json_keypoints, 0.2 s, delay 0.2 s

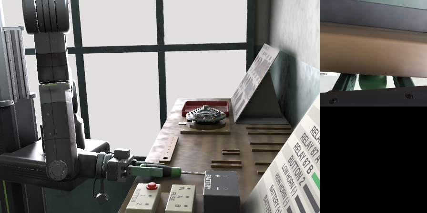R 489 -183 18, 96 28 -7, -29 94 -20, 48. Base. Camera 818 -948 378, -37 90 -23, 93 38 -4
{"arm": {"points": [374.6, -216.9, 25.9, 499.3, -214.8, 24.8, 479.4, -150.8, 11.2]}, "base": [0.0, 0.0, 0.000]}

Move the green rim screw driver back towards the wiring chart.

{"arm": {"points": [375.4, -215.7, 25.5, 500.2, -213.4, 24.3, 480.1, -149.5, 10.7]}, "base": [-0.1, 0.1, 0.000]}
